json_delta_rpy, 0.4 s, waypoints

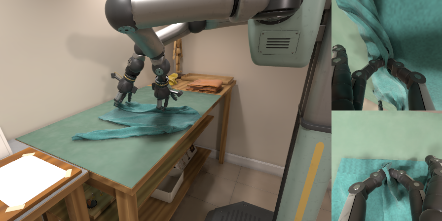R 735 77 866, 49 11 -87, 21 -98 -1, 0, tips 0 -8 146, 23 78 145, 0 10 148, -23 89 140. L 499 10 859, 17 -37 -91, 4 93 -37, 0, tips 0 9 145, 23 -84 143, 0 -7 147, -23 -84 143. Base. Camera 34 819 1207, 46 -81 -36, -87 -49 -1

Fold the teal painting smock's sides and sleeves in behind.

{"right": {"position": {"x": -2.6, "y": 7.0, "z": -14.4}, "rotation": {"roll": 0.0, "pitch": 0.1, "yaw": -0.7}, "thumb": {"thumb_x": 0.0, "thumb_y": 17.2, "thumb_z": -9.0}, "index": {"index_x": 0.0, "index_y": 0.5, "index_z": -0.1}, "middle": {"middle_x": 0.0, "middle_y": -25.7, "middle_z": -12.8}, "ring": {"ring_x": 0.0, "ring_y": 0.1, "ring_z": -0.6}}, "left": {"position": {"x": -0.4, "y": -4.6, "z": -7.9}, "rotation": {"roll": 0.5, "pitch": -0.1, "yaw": -0.4}, "thumb": {"thumb_x": 0.0, "thumb_y": -30.3, "thumb_z": -19.5}, "index": {"index_x": 0.0, "index_y": -4.7, "index_z": -3.3}, "middle": {"middle_x": 0.0, "middle_y": 44.4, "middle_z": -34.6}, "ring": {"ring_x": 0.0, "ring_y": -4.9, "ring_z": -3.6}}, "base": {"forward": -0.5, "left": -0.7, "turn_left": 0.0}}
